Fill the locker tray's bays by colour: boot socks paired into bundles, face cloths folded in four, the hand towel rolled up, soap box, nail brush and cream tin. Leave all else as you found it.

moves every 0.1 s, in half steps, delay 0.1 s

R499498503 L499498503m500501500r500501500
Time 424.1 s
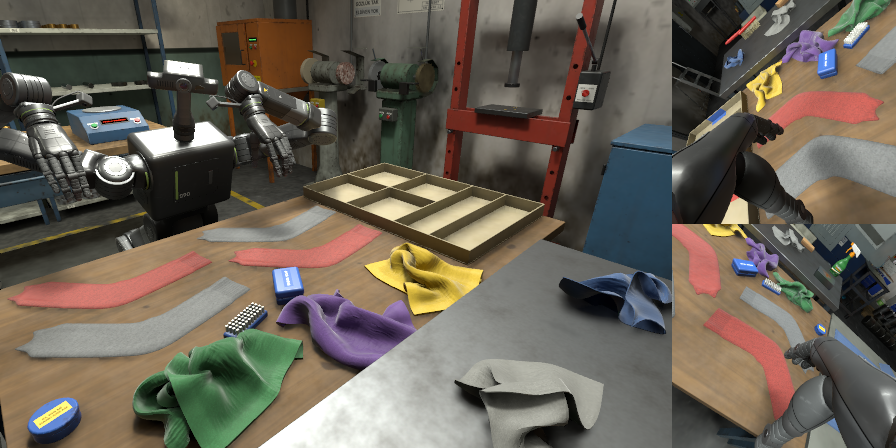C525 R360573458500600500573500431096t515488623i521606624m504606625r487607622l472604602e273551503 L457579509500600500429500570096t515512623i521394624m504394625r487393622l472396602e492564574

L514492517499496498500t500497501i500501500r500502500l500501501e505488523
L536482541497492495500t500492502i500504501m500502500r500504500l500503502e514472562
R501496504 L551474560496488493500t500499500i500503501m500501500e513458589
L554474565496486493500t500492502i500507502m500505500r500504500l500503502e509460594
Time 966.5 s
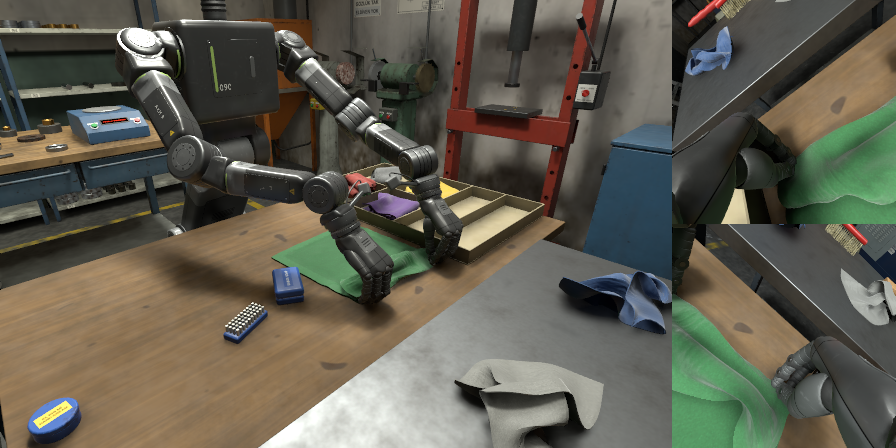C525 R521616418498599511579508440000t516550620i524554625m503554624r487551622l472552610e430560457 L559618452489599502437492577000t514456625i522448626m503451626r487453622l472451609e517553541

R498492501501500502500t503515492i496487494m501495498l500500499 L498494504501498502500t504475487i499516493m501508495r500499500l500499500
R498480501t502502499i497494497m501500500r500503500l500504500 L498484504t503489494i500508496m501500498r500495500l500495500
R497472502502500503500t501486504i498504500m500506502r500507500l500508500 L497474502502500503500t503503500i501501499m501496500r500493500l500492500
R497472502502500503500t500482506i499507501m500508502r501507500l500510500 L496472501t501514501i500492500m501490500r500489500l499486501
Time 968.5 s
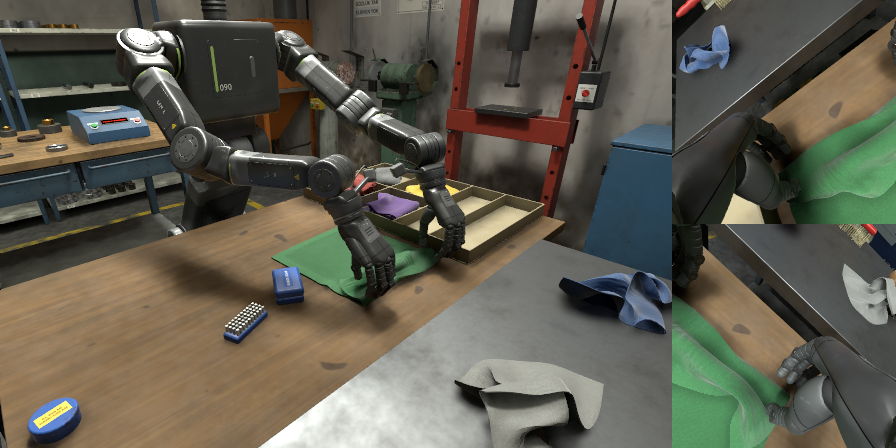C525 R520610418490598517578519440034t515522624i521571626m504571625r487571622l472573609e433555455 L558611452482598510438481576033t515477625i521429625m504429625r487428622l473427609e518547536

R498528501 L497528502
R498520501 L496520501
R497516502 L497516502
R497512502 L497512502
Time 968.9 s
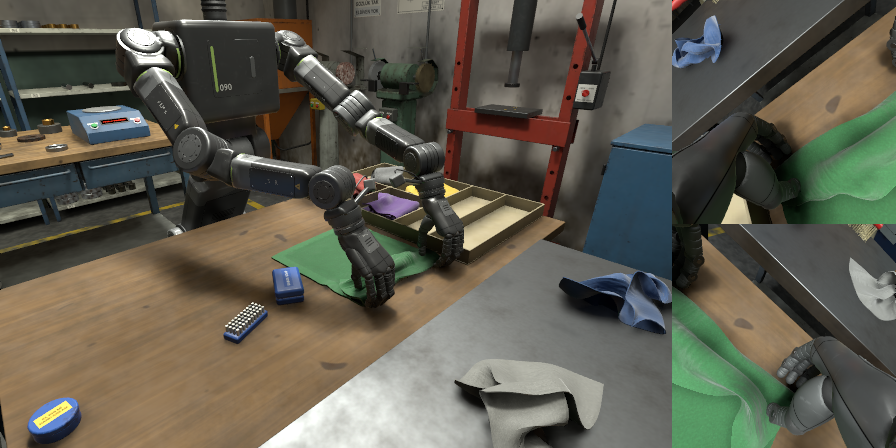C525 R520615418489598517578519440034t515522624i521571626m504571625r487571622l472573609e434555457 L557617452482598510438481576033t514477625i521429625m504429625r487428622l473427609e516547534

R498506501t500501500
hold
Lt501500499
hold
Rt500503500i500497500m500498500r500497500l500497500 Lt501497500i500503500m500502501r500503500l500503500
R498500504502500503500t500505499i500497499m500499499r500493500l500494500 L494504506501500502500t501495500i500502500m499500500r500506500l500506500
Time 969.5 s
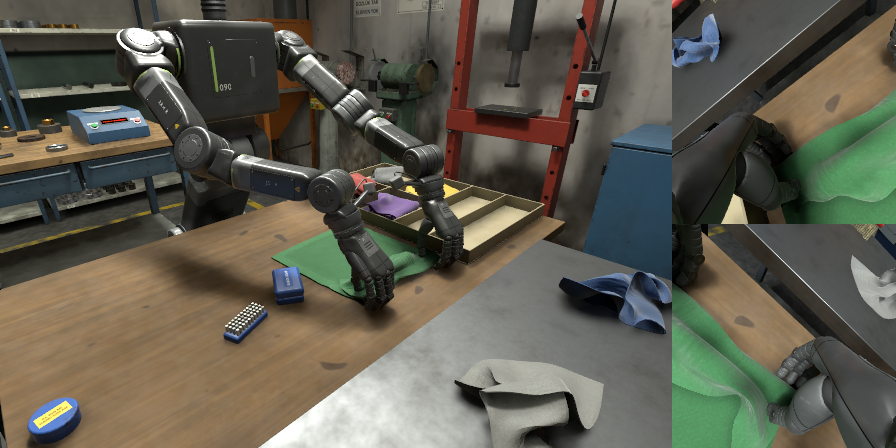C525 R520617418490598517578519440033t515522624i521571626m504570625r487571622l472573609e434555457 L558618452482598510437481576033t515478624i521430625m504430625r487428622l473427609e515547533

R496500505506500506500t501514497i500492498m500496499l500494500 L493504507505500504500t501488498i500505499m500502499
R495500508507500507500t502524493i500487496m500494498r500495500l500495500 L493504507506500506500t502479494i500509497m500504498r500505500l500504500
R496500505505500508500t503528490i499485496m500493498 L493502507506500506500t503470489i499515495m501507498
R497498502505500508500i499488497m500493499r500498500l500497500 L493500507505500504500l500502500
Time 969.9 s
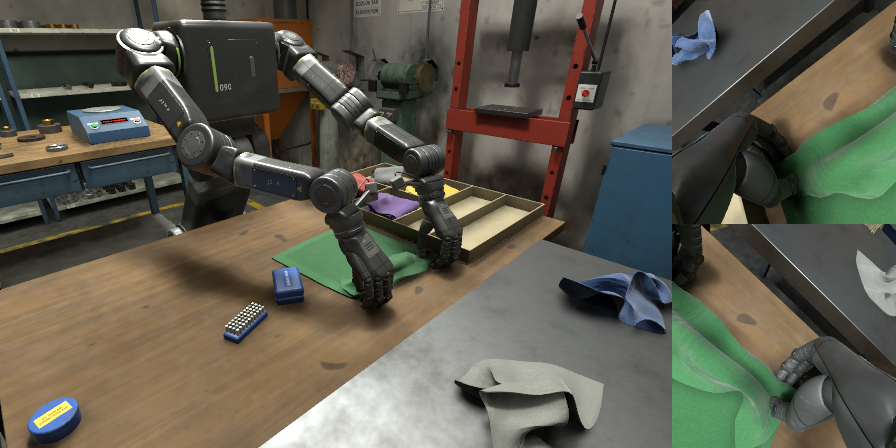C525 R519617419486597520577523441015t516534622i521563624m504566624r487565622l472567609e437553457 L557618452480597512438478575020t515469623i521435624m504433624r487434622l473432609e514545531

R497496502505500508500t501516494i499489497m500494499r500497500l500497500 L493500507505500504500t502483493i499509498m500505499r500502500l500502500
R496498505504500507500t501516494i500488497m501493499r500497500l500497500 L494500506506500506500m500505499r500502500l500503500
R494498506504500507500t501517493i500487496m501493498r500496500l500497500 L494500509506500506500t502486494i500511497r500503500e477450458
Rt501518492i500486496m501492498r500496500l500496500 L492500510t502484493i500512496m500506499r500503500l500503500e484468472
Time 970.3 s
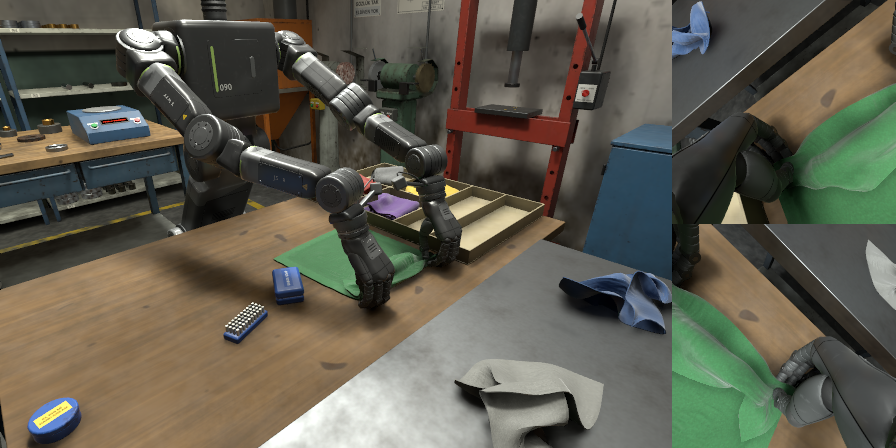C525 R519617419481595524576530442006t517541621i520561624m504563624r487561622l472563609e441549458 L556618453477596516439473574004t516457620i520439624m504437623r487437622l473435609e513540527

Rt501519491i499486495m500492497 Lr500503500l500503500
Ri499486495r500498500 Lt502483493i500513496m500506499
Rt501520491i499486495m500492497r500498500l500498500 Lr500502500l500502500
L496500505t502483492i499514496m500506498r500502500l500502500e504510507
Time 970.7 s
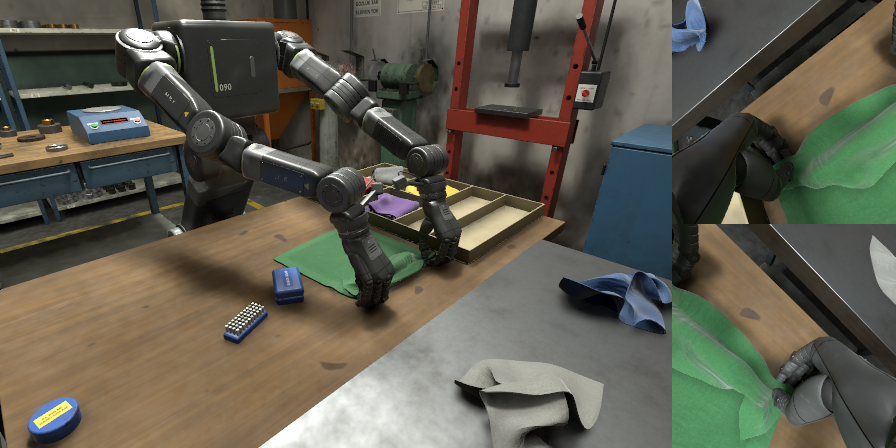C525 R518617419479594525575532443005t517540621i521559624m504562624r487558622l472559609e442547458 L556618454476595517439471574003t516457620i521439624m504439624r487440622l473438609e511536523

R498498504t501521491i499485495m501491497 Lt502482492m500507498r500502500e509518513
Rr500499500l501499500 Lt502481491i499515495l500502500
L495500508m501507498r500502500e507516515
R497498502t502522490i500484494m501491497r500498500l500498500 Lt503480491i500516495m501507498l500502500e506512513
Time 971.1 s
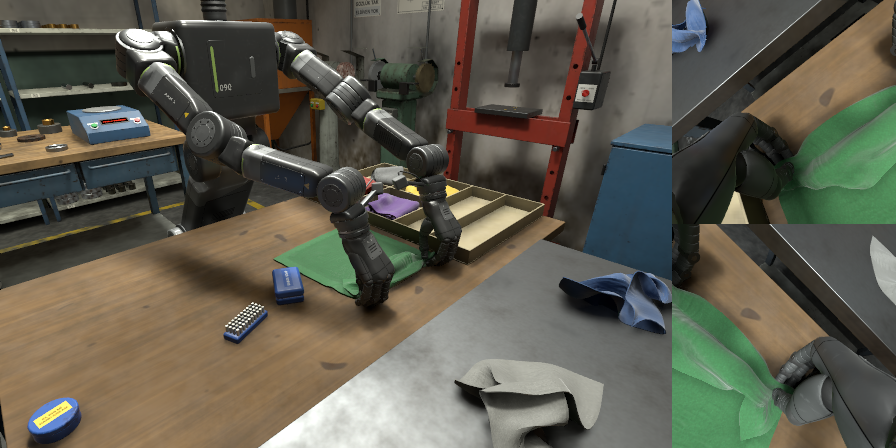C525 R518617420479594525575532442004t517541622i520559625m504561625r487556622l472558609e442548458 L556618453476595517439471574002t516457621i520440625m504440624r487442622l473440609e512537524

Rm501490497 Lr500502500
Lt502479490i499516494m500508497
Rt501523489i499483494r500498499 Li498516494r500502500l500502500
R495496503m500490496l500499500 L496500505t502478490i498517494m500508497
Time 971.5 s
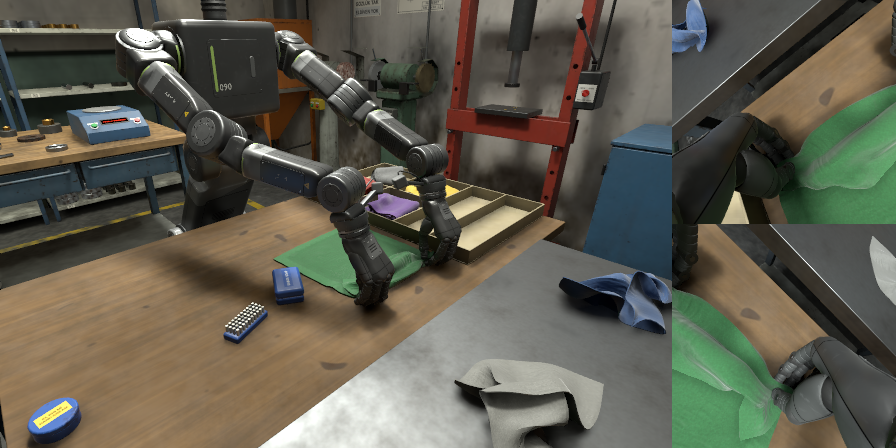C525 R518617420479594525575532443004t518540622i522559625m504560626r487555622l472556609e442547458 L556618454476595517439471574002t516457622i521440625m504440625r487444622l473442609e513539526

R494490506499500498500 L495492508499500498500m500508497
R492482510498502497500t501524489i498483493r500498500 L490484514498498497500t503478489
R490476514497502495500m501490496l500499500 L484480520495498496500t503477489i500518493m500509497r500502500l500501500
R487468513496502493500 L481470519495498496500
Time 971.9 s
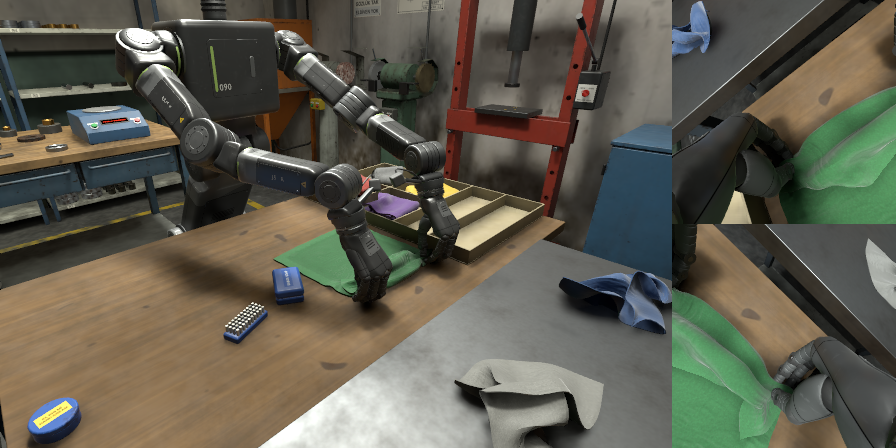C525 R518616420480595525575531442004t518540622i522558625m504560626r487554621l472555609e438551457 L555617454477596517439472574001t516457622i520440626m504441625r487446622l473444609e516544532

R483460514495502492500i497482493m501489495 L478462521494498494500
R479456519492502488500t501525488 L475456524491498494500t503476488i500519493l499501500e530524561
R474454522490502488500i498482493e442536488 L473454527490498492500
R470454524489502486500l500499500e442530488 L472452530489498490500r500501500l500501500
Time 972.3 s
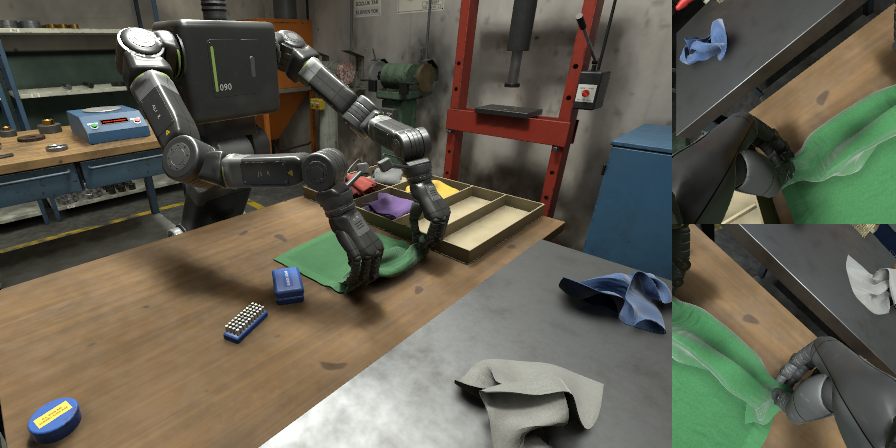C525 R514607424488597519576521439003t517541622i520559626m504560626r487553622l472554609e428559455 L550609459481598510436480574000t516457622i522441626m503443625r487448622l473445609e523552546

R470452527489502486500 L470452531488498489500m501509496l500501500
R470452527490502488500 L472452530488498489500t502475487
R473454525490502488500i499481492r500499500 L471454529489498490500
R475454524491502489500 L474456526490498492500
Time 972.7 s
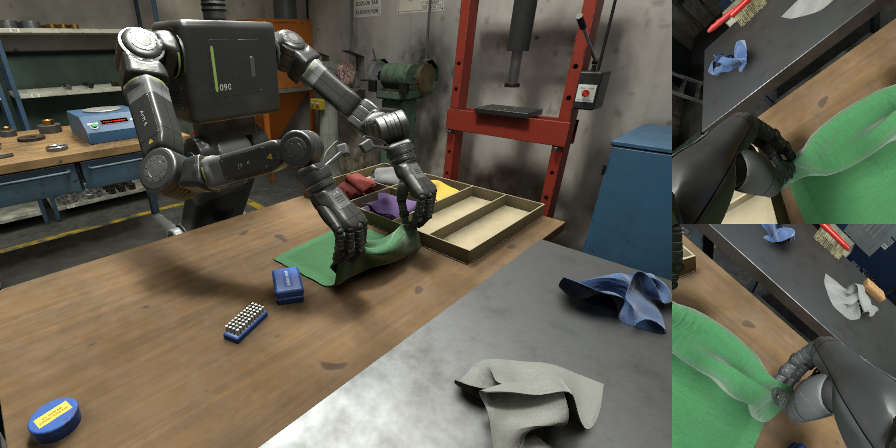C525 R508597428498599511577509437003t517541622i521559626m504560626r487553622l472554609e416565454 L545599464490599501433492574000t517457622i523442626m504443625r487448622l472446609e527556559

R478456524491502489500 L476456525490498492500
R485466517495502492500 L481468519492498495500
Rm500488495 L489484509496500498500
R497494502
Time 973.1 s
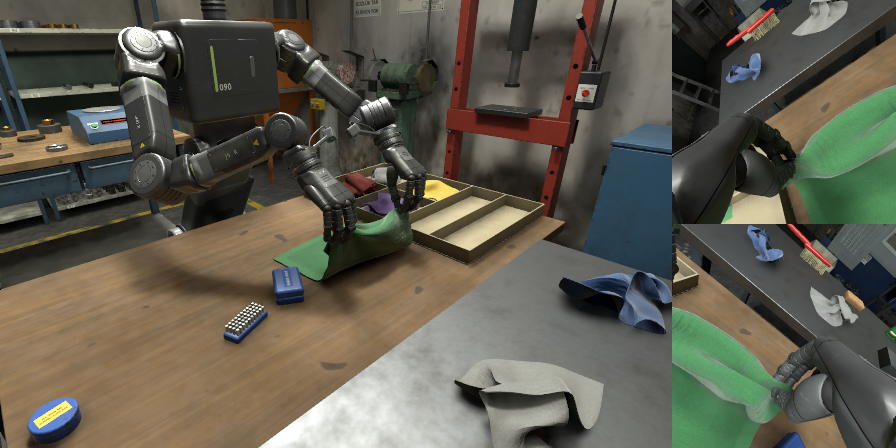C525 R505590432505600505576500435003t518541622i524559626m504560626r487553622l472553609e410568454 L541592468495600495432500573000t517457622i524442626m504443625r487448622l472446609e528558566

L500498500
Rr501499500
R498498501
hold
R500500500r500499499 L498498501
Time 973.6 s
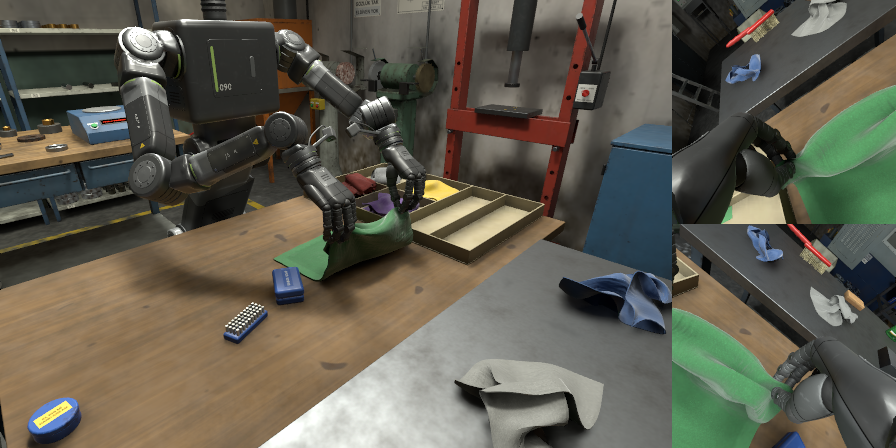C525 R505590432505600506576500435003t518541622i524559626m503560627r488552622l472553609e410568454 L541591468495600495432500574000t517457622i524442626m504443625r487448622l472446609e528558566

hold
hold
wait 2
R498500501 L498500501
R497512502 L497512502
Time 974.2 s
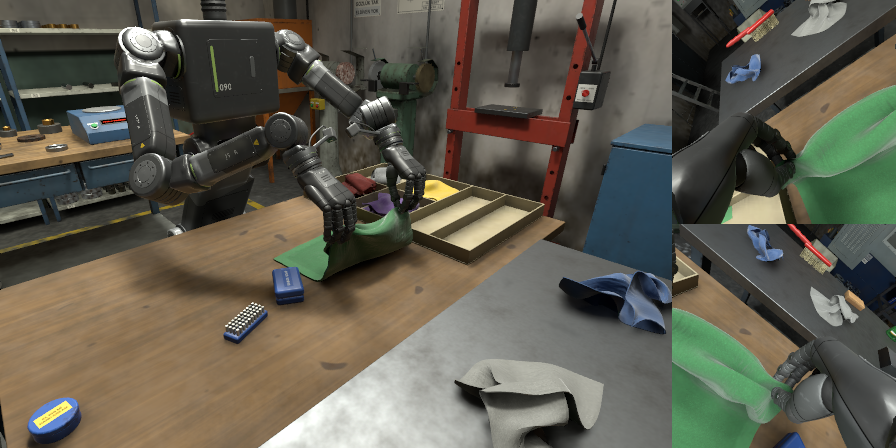C525 R505590432505600506576500435003t518541622i524559626m503560627r488552622l472553609e410568454 L541592468495600495432500574000t517457622i524442626m504443625r487448622l472446609e528558566

R495526503 L495528503
R493534504 L496534505
R495532503 L498530504
R495530503 L498526504
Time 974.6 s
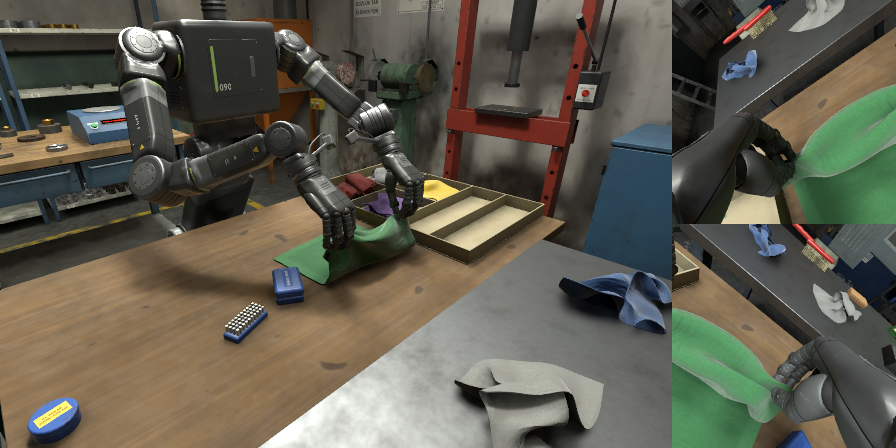C525 R505595432505600506576500435003t518541622i524559626m503560627r488552622l472553609e408570455 L541597469494600495432500574000t517457622i524442626m504443625r487448622l472446609e527560567

R496528505 L495526503
R496524505 L497526502
R496522505 L497524502
R494522506 L498522504
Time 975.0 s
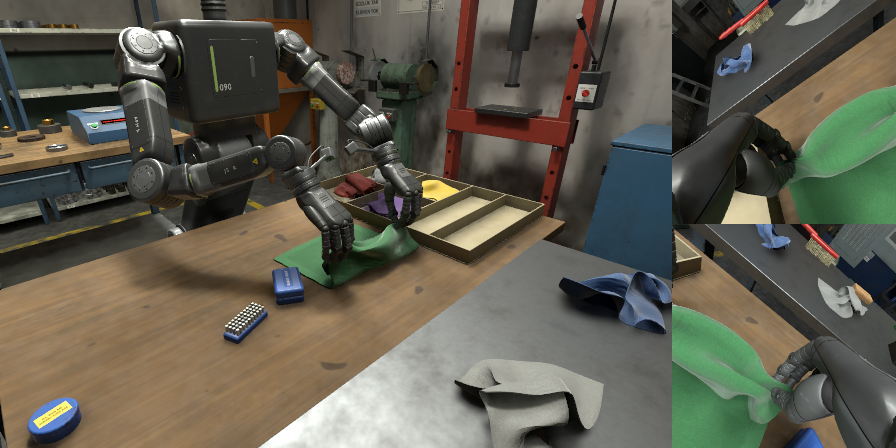C525 R504601433505600506576500435003t518541622i524559626m503560627r488552622l472553609e407572457 L540602469494600495433500574000t517457622i524442626m504443625r487448622l472446609e525562568

R494522506 L497520507
R495514503 L498512504
R497504502
R498498501
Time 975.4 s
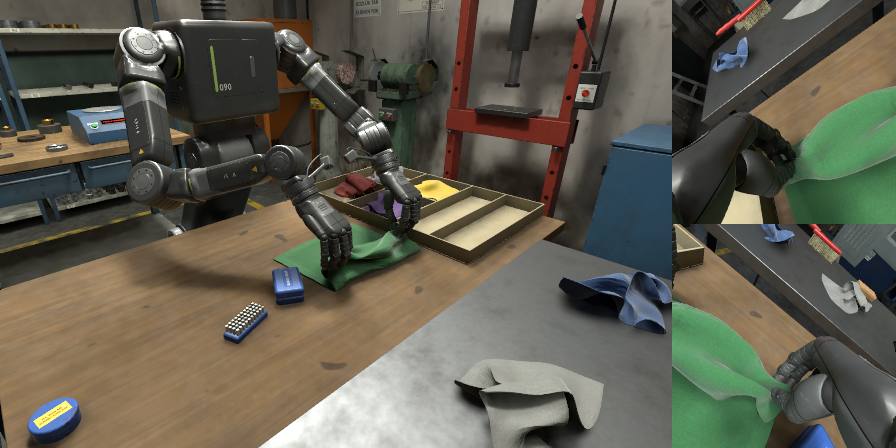C525 R503606434505600506576500435003t518541622i524559626m503560627r488552622l472553609e405573458 L540607470494600495433500574000t517457622i524442626m504443625r487448622l472446609e524563569

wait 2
R500504500 L499506503
R502512499 L498512504
R503518498 L498516501
R504516495 L499516498
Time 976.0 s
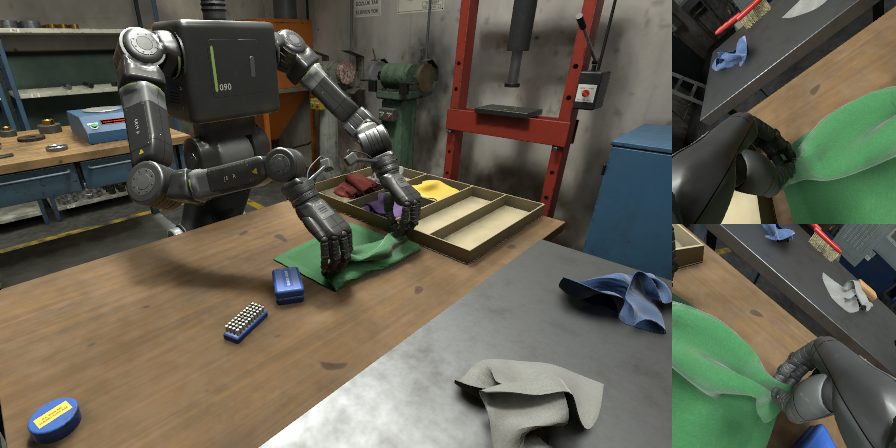C525 R503607433505600506576500435003t518541622i524559626m503560627r488552622l472553609e405573459 L540608470495600495432500574000t517457622i524442626m504443625r487448622l472446609e524564569

R505512492500500500500 L504516495
R508510490501500502500 L509512492503500501500
R512510490502500503500 L514510489504500502500
R516508487502500503500 L515508486505500504500
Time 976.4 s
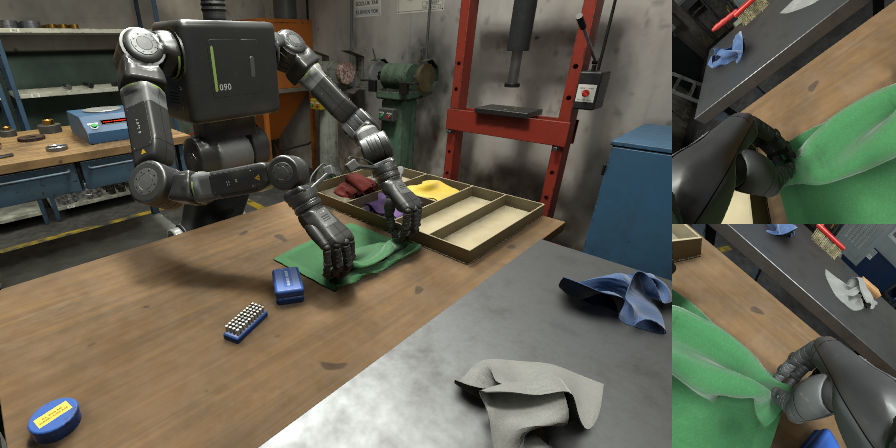C525 R504610432504600506576501435003t518541622i524559626m503560627r488552622l472553609e407573459 L541612469494600495432500574000t517457622i524442626m504443625r487448622l472446609e523564568

R517506486502500503500 L515508486
R515508486502500503500 L513506487502500503500
L506506494
R502500499 L502500499
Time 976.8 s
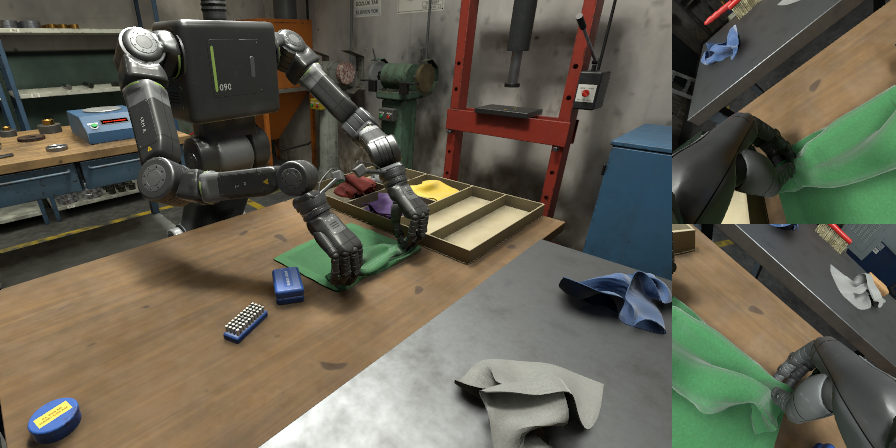C525 R508613429501600508576504435003t518541622i524559626m503560627r488552622l472553609e412571458 L544614466492600498433496574000t517457622i524442626m504443625r487448622l472446609e522563563

hold
hold
Rt500522490i496483493m501489495 Lt502478489i496516493m501508496
Rt499512496i497489496m501492497r500502500l500503500 Lt500489496i497510496m500505498r500497500l500497500
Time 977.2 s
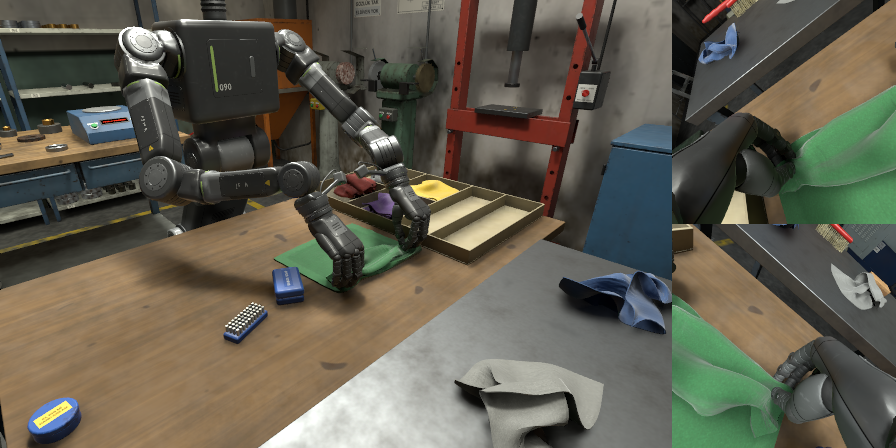C525 R509613428501600508576505435003t518541622i524559626m503560627r488552622l472553609e412571458 L544615465491600499433495574000t517457622i524442626m504443625r487448622l472446609e522563562

Rt498497501i498499499m501499498r500508500l500507500 Lt499505501i498500499m500498500r500493500l499492500
Rt498492502i500502500m501501499l502506499 Lt499510502i500498499m500496500r500490500l501493500
Rt497491502i500502499m501501498r500508500l501506500 Lt499511502i500497499m500496500l500493500
Rt497493501r500504500l500505500 Lt500510501i500497500m500496500
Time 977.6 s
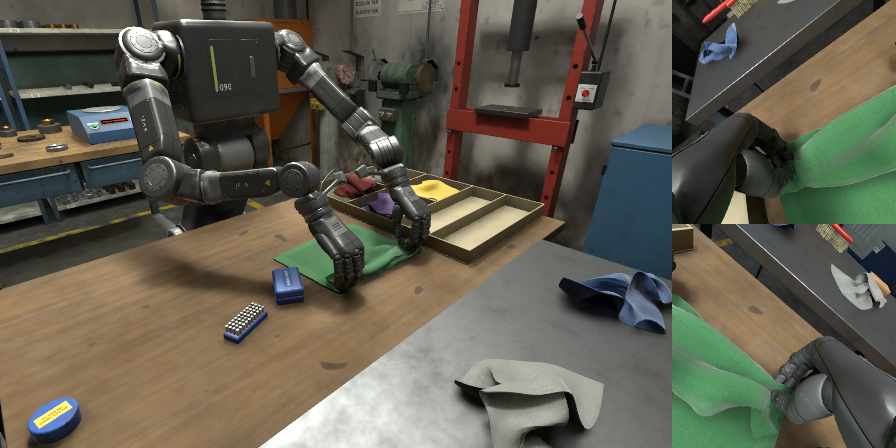C525 R509613428501600508576505435009t517537624i521560626m504561626r488558622l472559609e412571458 L544615465491600499433495574005t515461623i521441625m504442625r487442622l472440609e522563562

Lt500503500i500499500m500498500
Lm500500501
R498496501t500497500i500503500m500503500r500503500l500504500 L498496501t500501500i500497500m500497500r500497500l500497500
R499492503t500499499l500503500 L498494501
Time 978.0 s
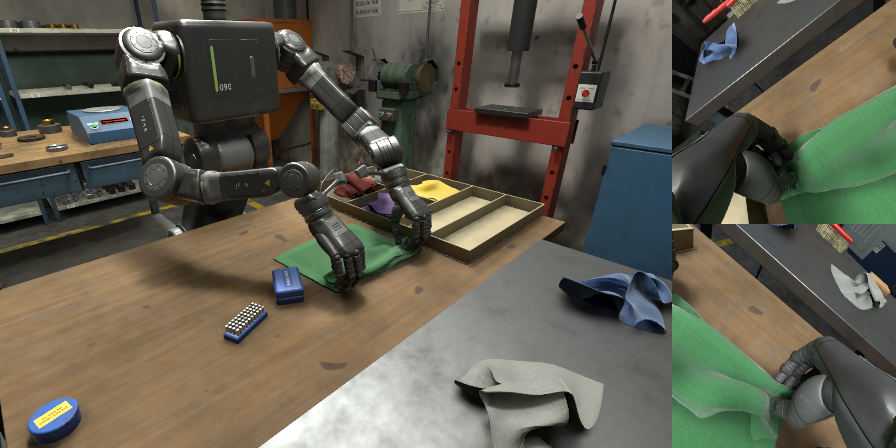C525 R509613428501600508576505435016t514530625i521562625m504562625r488562622l472564609e412571458 L544615465491600499433495574016t515469624i521439625m504438625r487438622l472436609e522563562

R499488503502500499500t501498499i500504500m500504500r500504500l500504500 L497488502498500501500t500504500i500496500m500496500r500496500l500496500e508494502
R498482501503502493500t501499500 L497480502494498502500
R498478504503502491500t500497500i500503500m500503500r500503500l500503500 L497476502492498503500t500503500i500497500m500497500r500497500l500497500
R497476509505502490500 L492476503491498504500
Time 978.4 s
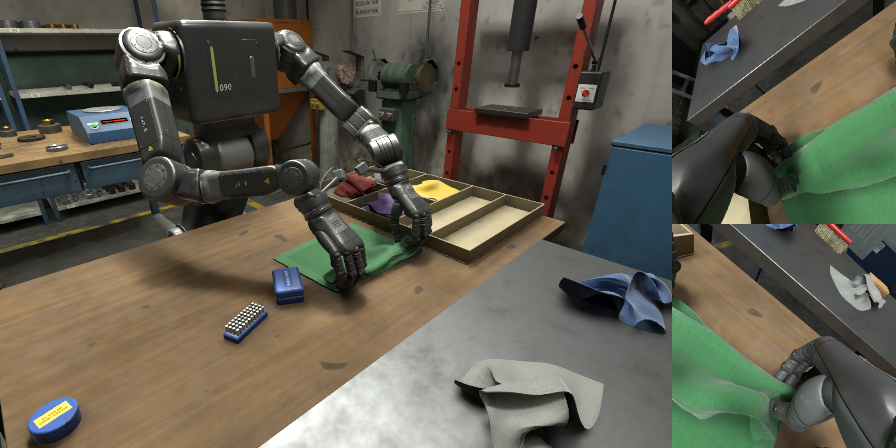C525 R509611428503600509576504435022t515528624i521566625m504566625r487566622l472568609e412571458 L544613465491600497432496573022t515472624i521435625m504435625r487434622l472432609e524562563

R497476514505504490500t500496500i500504500m500504500r500504500l500504500 L489478502489496505500t500504500i500496500m500496500r500496500l500495500
R499480517505504490500 L487480502488496503500
R502484525505504490500t500494500i500505500m500505500r500506500l500506500 L482482502488498503500t500505500i500495500m500495500r500495500l500495500
R502488529505502490500r500504500 L479486501489498505500t500504500i500496500r500496500l500496500
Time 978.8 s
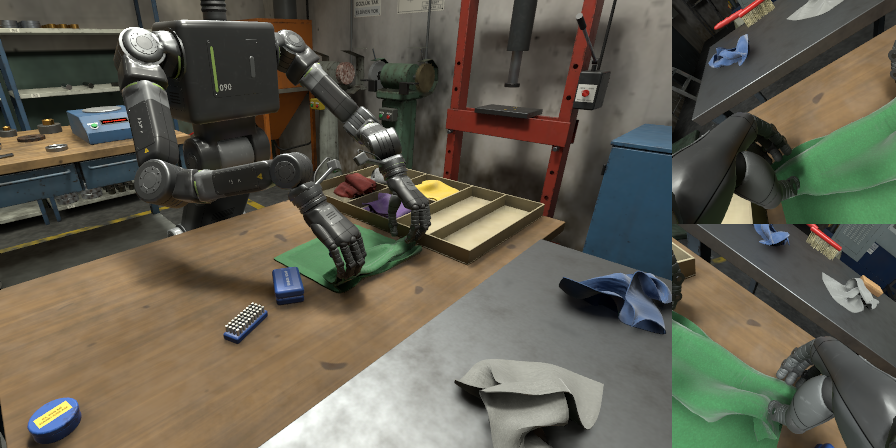C525 R509607431511599513575501433029t515525624i521569625m504569625r487570622l472572609e409572459 L542608465488599489431500572030t515475624i521431625m504431625r487430622l473428609e524563567

R504486531504502488500t500495500i500505500m500505500r500505500l500505500 L479488501489496505500t500505500i500495500m500496500r500495500l500496500
R502486532504504488500t500496500i500504500m500504500r500504500l500504500 L478488503489496505500t500505500i500495500m500496500r500496500l500496500
R500488526503502491500 L482490502491498504500
R500494514 L491494501
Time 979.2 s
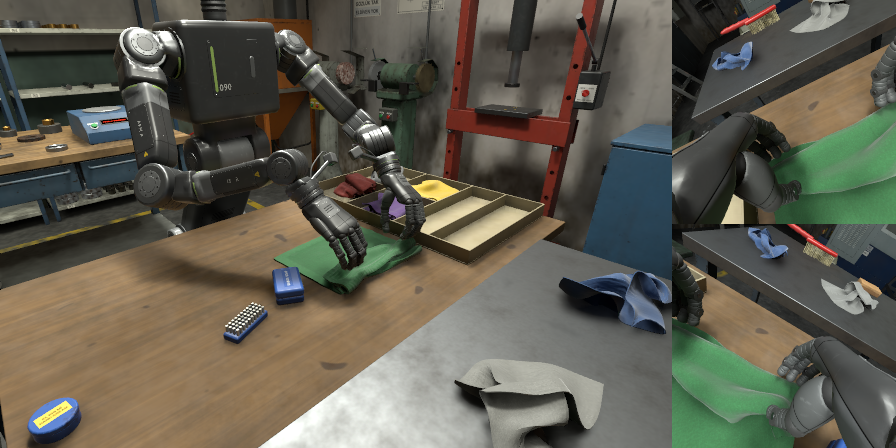C525 R510605436518597515573497432039t515520624i521574625m504574625r487575622l472577609e407575462 L539606465486597482429503571039t515480624i521426625m504427625r487425622l473424609e522566570

hold
R500498500
hold
hold
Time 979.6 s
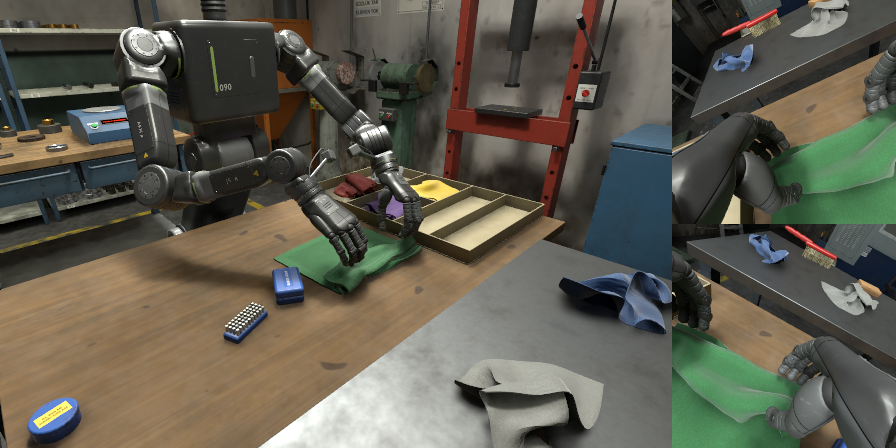C525 R510604439521596516573496432043t515518624i521576625m504576625r487577622l472579609e406576463 L537605465484596479429504570044t514482624i521423625m504424625r487424622l473422609e522566571

hold
L496498501
hold
hold
hold
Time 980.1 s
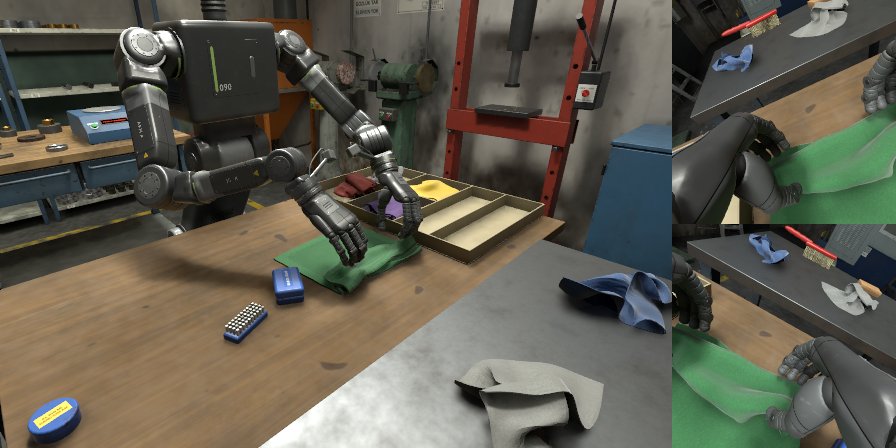C525 R510604439521596516573496432043t515518624i521576625m504576625r487577622l472579609e406576463 L537605465484596479429504570044t514482624i521423625m504424625r487424622l473422609e522566571

R498504508495494496500e488500496 L494504502496506493500t501499500i500502500m500501500r500501500l500501500
R497508514490488492500 L488508503491512487500t501497500m500503500r500503500l500502500
R495512515486486490500 L485512507489514483500t501496500i500501500m500501500l500503500
R495512515486486490500 L485512507487516484500t501491499i500503500m500501500r500503500l500503500
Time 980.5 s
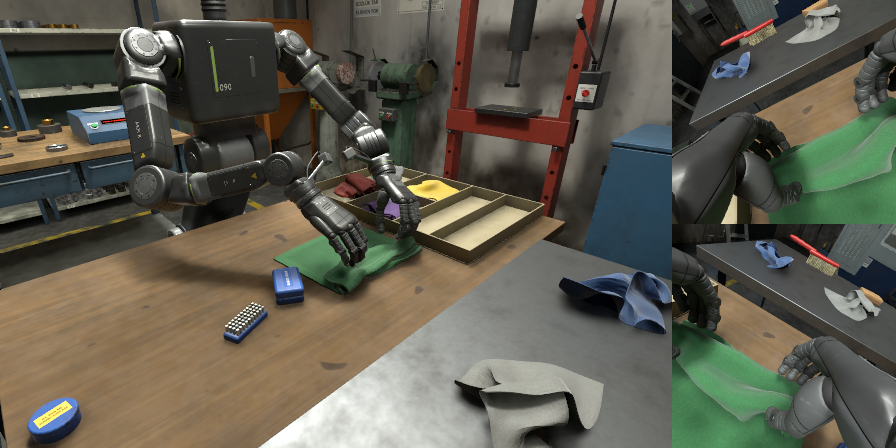C525 R510605440523596513576490436043t515518624i521576625m504576625r487577622l472579609e404576462 L536607465489596476433511574041t515481624i521425625m504426625r487425622l473423609e521567573

R497512514486484490500 L489512505487516484500t500498500i500503500m500502500
R497514514487484492500 L489514505490514485500t500494499i500503500
R498516508 L492516505493508490500t499503500i500501500
R499518506496498498500 L496518505t500497500i500501500
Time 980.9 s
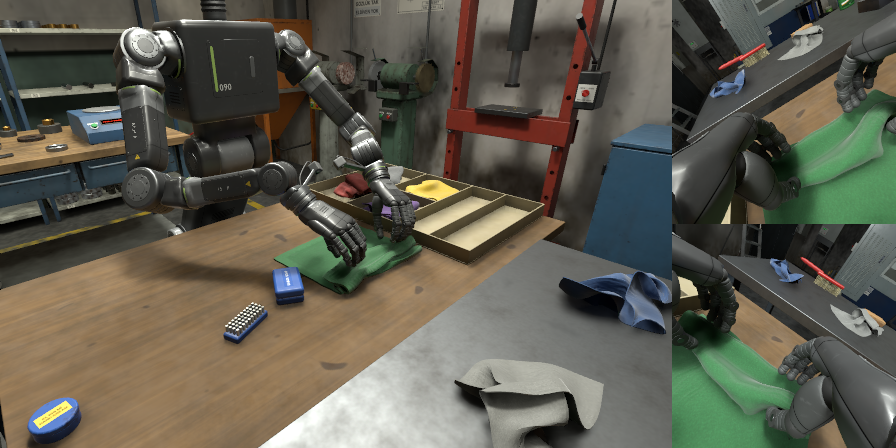C525 R510608443528596507582480446043t515518624i521576625m504576625r487577622l472579609e399578463 L534610465497595469443523579032t516475624i521428625m504428625r487427622l473425609e520569578

R498518504 L498516501t500503501
R498520504500500500500 L498516501
R498518501 L498518501
R498518501 L497518502
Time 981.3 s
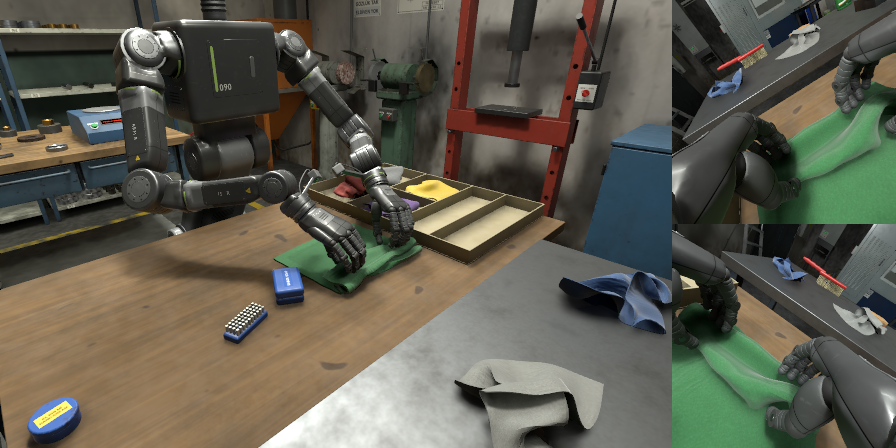C525 R510613443528596506582479446043t515518624i521576625m504576625r487577622l472579609e398579465 L534614465497595469444524579034t515477624i521429625m504428625r487428622l473425609e519571579

R497510499 L496510501
Rr500499500
hold
Lr501500500
R498500501
Rt500503500i500498500m500498500r500497500l500498500 Lt500497500i500502500m500502500r500503500l500502500
R501500502t501505500m500499500r500494500l500494500 L500500500t500495499i500501500m500501500r500505500l500506500
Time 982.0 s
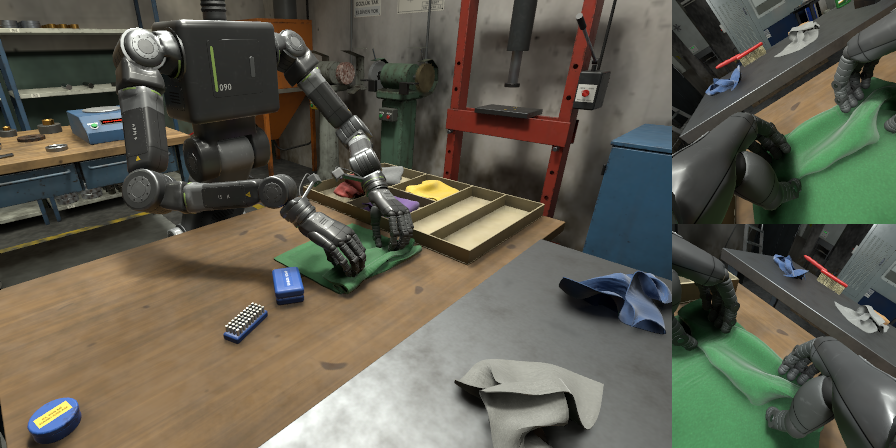C525 R510615443529596506582479446043t515517624i521576625m504576625r487577622l472579609e398579465 L533616465497595469444525579034t515477624i521429625m504428625r488428622l473425609e517571579

R503500501t502517497i500492499m500496499 L501500497t501486497i500506499m500503499
R504498499t503527492i499486497m500493498r500495500l500495500 Lt502476493i500511498m500506499r500504500l500505500
R503498498t502525493i499486497m500492499r500495500l500497500 Lt503473490i499515496m501508498
R504500499t501520493i499487497m500492499r500494500l500496500 L500500500t502479492i499512497m501508498r500504500l500503500
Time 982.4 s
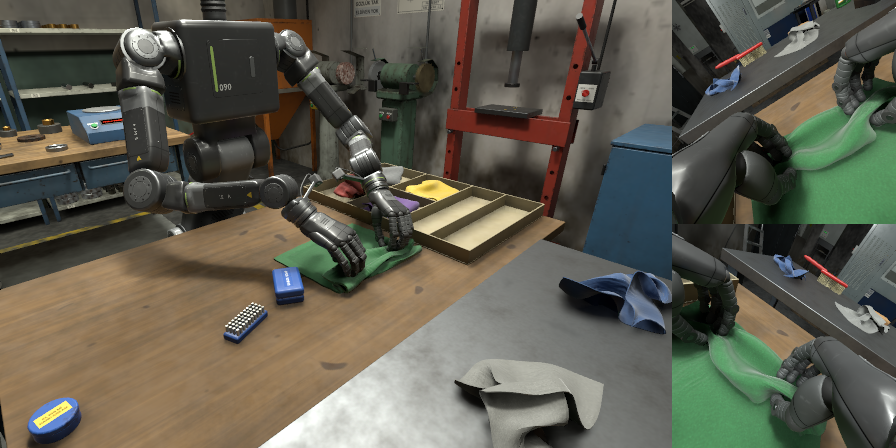C525 R511615443529596506582479446014t517538620i521565623m504570624r487572622l472572609e399579465 L534616465497595469444525579010t517459620i521437624m504433624r488433622l473431609e517571578

R504500499i500491498m500492499r500494500l500494500 Li500510497m500507498r500504500l500504500
R504500499t501510496i500490498m500493499r500494500l500494500 L500500500t501488495i500511497m500506499r500504500l500504500
R503500501t501511496i500489497m500494499r500494500l500495500 Lt501487494i500512496m500507498r500504500l500504500
R501500502t501512495i500488497m500494499r500495500l500496500 Li499513496r500504500l500503500
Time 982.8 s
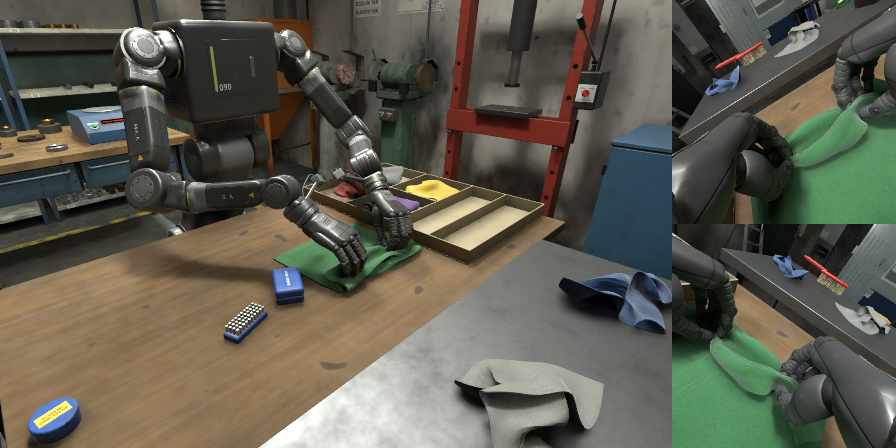C525 R512615442529596506582479446002t517545619i520562624m504563623r487565622l472566609e400579465 L534616465497595469444525579002t517454619i521438624m504437624r488437622l473436609e517571578

Rt501513495i500488496r500495500l500496500 Lt501486494l500503500
Rt501514494i500487496m500494499r500495499 Lm500506498r500503500
Ri500486496l500497500 L500500500t501485493i500514495m500507498
R498502501t501515493m500493498r500496499 Li500515495r500503499l500501500
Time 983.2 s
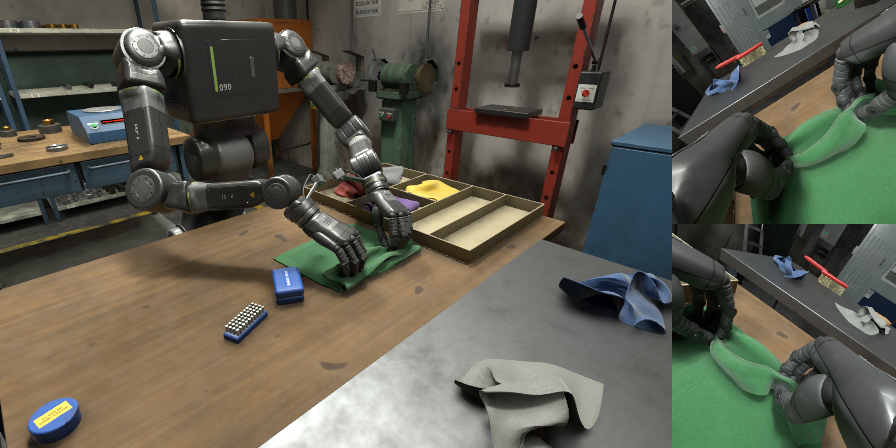C525 R512615442529596506582479446001t517545619i521562624m504562624r487561622l472562609e400579465 L534616465498595469444525579001t517454620i520438625m504438624r488439622l473439609e517571578

Ri499485495m500493498r500496500l500498500 L500500500t502485493
Rt501516493i499485495m500492498l500498500 Lm500507498l499501500
Rt501517492i499484494 Lt501484493i499515495r500503500l499501500
Rr500497500l500498500 Lt501483492l500502500
R498502501t501518492m501492497 Li499516494m500507497
Lt502482491i499517494m501508497r500503499l500502500
Ri499483494r501497499
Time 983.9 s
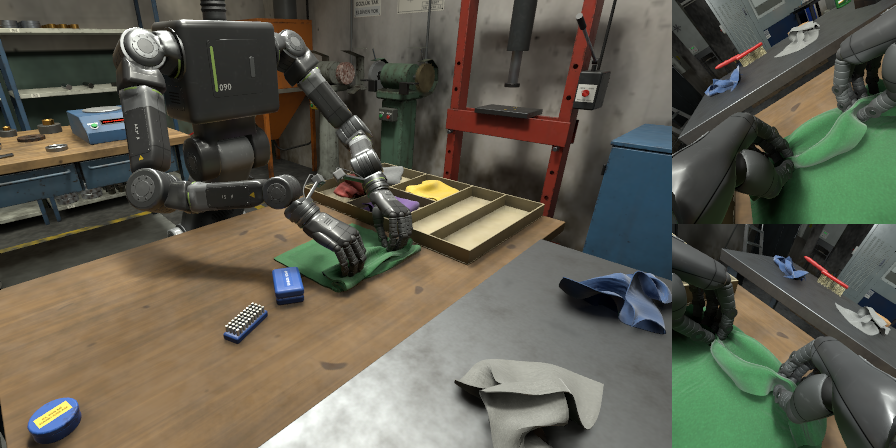C525 R512615442529596506582479446001t518545620i521561625m504560625r487558623l472558609e400579465 L534616464498595469444525579000t517454620i521438625m504439625r487442622l473442609e518571578

Rt501518491m500491496l500499500
Lm500508497
R498502501t501519491i498482493r500497499 Lr500502500
hold
Rl501499500
Lr500502500
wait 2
Li498517494
Ll500501500
Lm500508497
Lt502481491r501502499
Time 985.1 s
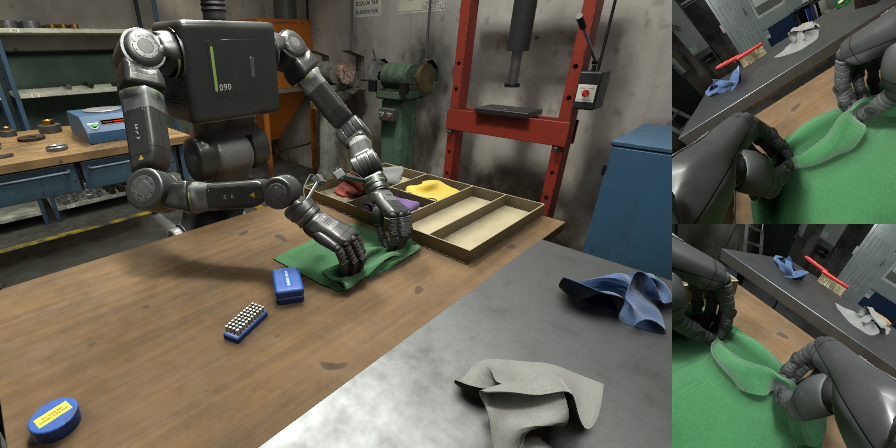C525 R512615442529596506582479446001t517545621i520561626m503560625r487555622l473556609e400579465 L534616464498595468444525579000t516455621i520439626m504440625r487443622l472443609e518571578

hold
R499494498498500497500 L503494501497500499500i500518493
R499482496496500493500 L506484498493500497500t502480490m501509496r500502500
R503476493493500490500 L508478495492500495500r500502500l500501500
R508474490493500490500 L508476490491500494500
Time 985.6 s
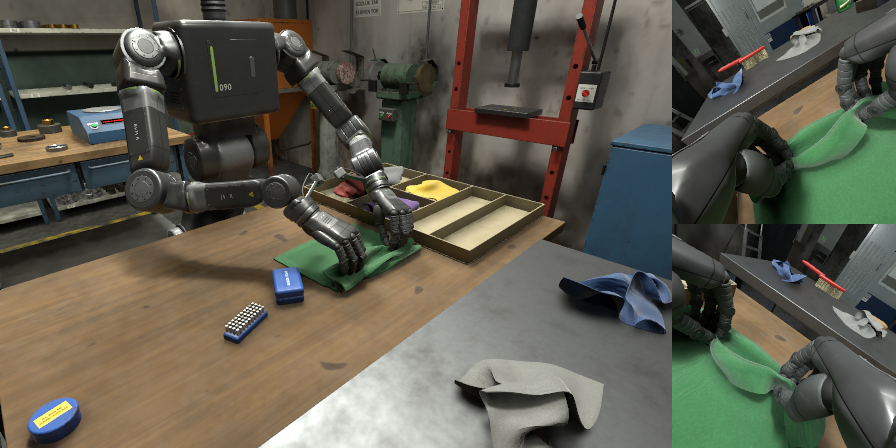C525 R512613442531595505581476447000t517545621i520561626m503560625r487555621l473556609e400579465 L535615464498594467444527578000t516454621i521439626m504441625r488444622l472443609e518571578

R512480485492502488500 L511478488490500492500
R517482482490504485500 L516482485489498490500e498500494
R519488481490504485500 L521486481487496492500
R520490480490502485500 L524490478486496490500
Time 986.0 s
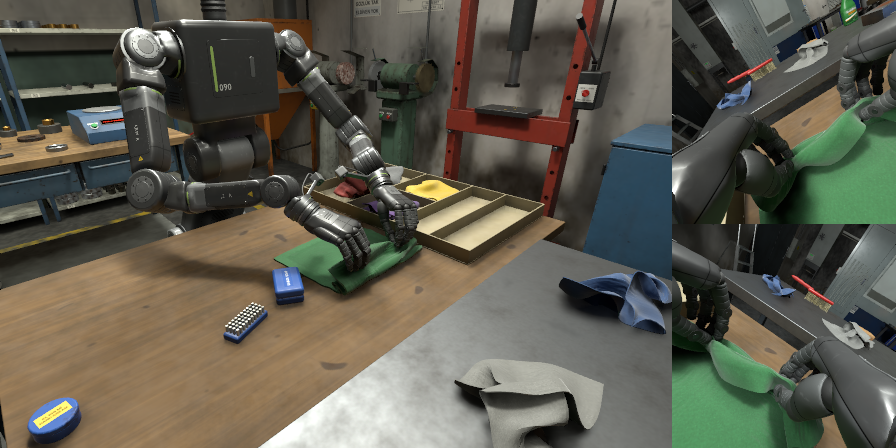C525 R516609438540592498578465447000t517545621i520561626m503560625r487554621l473556609e400579466 L539611461504591460445536576000t517454621i521438626m504440625r488446622l473444609e517571578

R521492477490502485500i500481493 L524494478486496490500
R520492475489504486500r500499500 L521492477486496490500
R521494477489504486500m501490496 L522494479486496490500
R522496479490504485500 L520496480486498490500
